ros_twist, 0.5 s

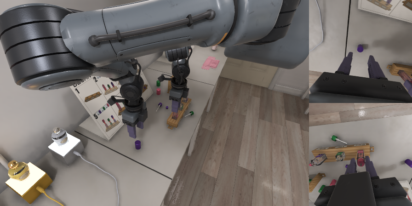R 241 24 897, 0 0 -100, -8 100 0, 29. L 323 246 913, 0 0 -100, 1 -100 0, 46. Camera 46 624 1440, 35 -68 -64, -89 -46 0

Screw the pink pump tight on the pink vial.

right_twist: {linear: {x: 0.000, y: 0.000, z: 0.000}, angular: {x: 0.00, y: 0.00, z: 2.00}}
right_gripper: {position: 0.028}
left_twist: {linear: {x: 0.000, y: 0.000, z: 0.000}, angular: {x: 0.00, y: 0.00, z: 0.00}}
left_gripper: {position: 0.046}
